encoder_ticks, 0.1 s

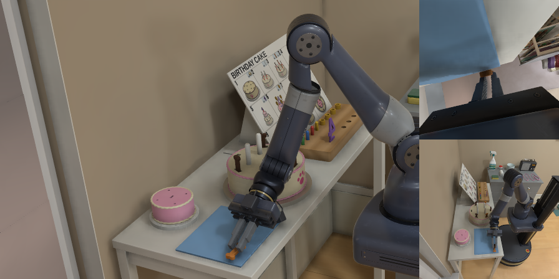R joints -24 45 114 106 55 22, 374 335 872, 6 89 -46, -100 6 -1, 12. Torso joints 464. Base. Camera -323 1450 1740, 50 -76 -41, -85 -51 -11
1770,2559,3344,3258,2671,2298,12,464,0,0,2048

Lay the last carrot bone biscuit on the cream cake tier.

1785,2491,3327,3163,2625,2359,12,465,0,0,2048
